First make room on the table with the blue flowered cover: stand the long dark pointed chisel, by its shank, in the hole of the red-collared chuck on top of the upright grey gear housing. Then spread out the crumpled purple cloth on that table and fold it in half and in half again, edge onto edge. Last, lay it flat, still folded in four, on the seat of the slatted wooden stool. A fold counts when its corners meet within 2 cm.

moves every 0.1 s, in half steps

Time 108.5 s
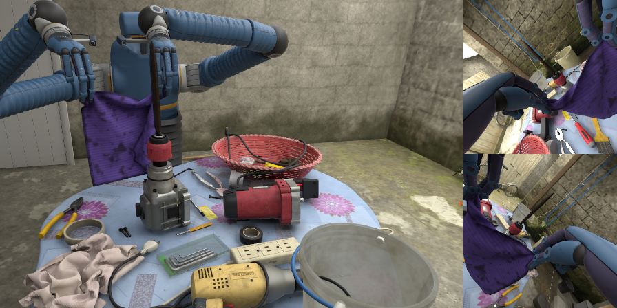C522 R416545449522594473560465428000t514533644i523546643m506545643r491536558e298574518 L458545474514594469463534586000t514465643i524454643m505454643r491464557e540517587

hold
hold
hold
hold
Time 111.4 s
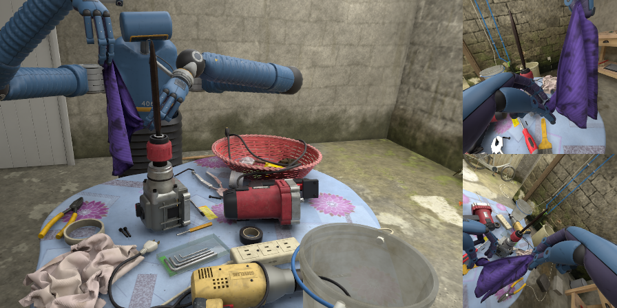C522 R426525460511598483551480417000t514533644i523545643m506545643r491536558e314553515 L449567470449580467473521594036t515484644i523433642m506433642r491468570e560553592

L521486512e509494512
L516488508
L509494505
hold
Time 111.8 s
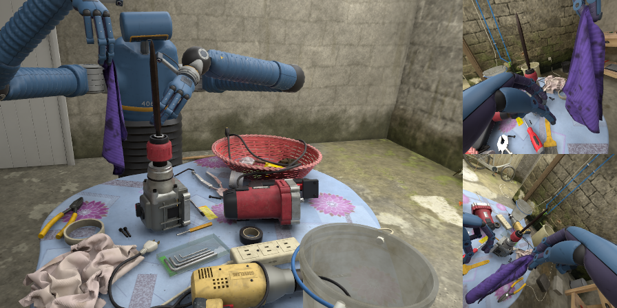C522 R426525460511598483551480417000t514533644i523545643m506545643r491536558e314553515 L453565471449580467473521594036t515484644i523433642m506433642r491468570e562551595

hold
R499496504
hold
hold
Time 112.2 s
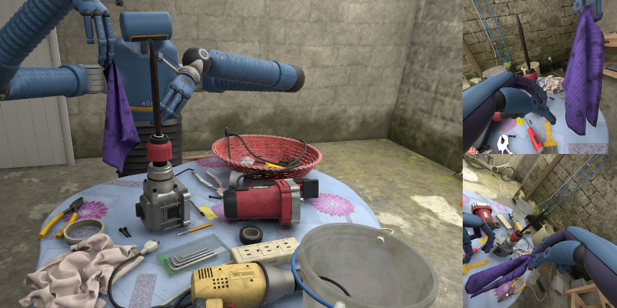C522 R426525461511598483551480417000t514533644i523545643m506545643r491536558e314553515 L453565471449580467473521594036t515484644i523433642m506433642r491468570e562551595

L497496501
R497496501 L496496501
hold
hold
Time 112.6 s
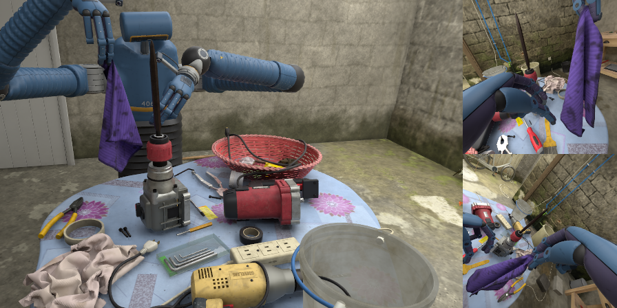C522 R425525460511598483551480417000t514533644i523545643m506545643r491536558e314553515 L453565471449580467473521594036t515484644i523433642m506433642r491468570e561551595

hold
hold
hold
hold
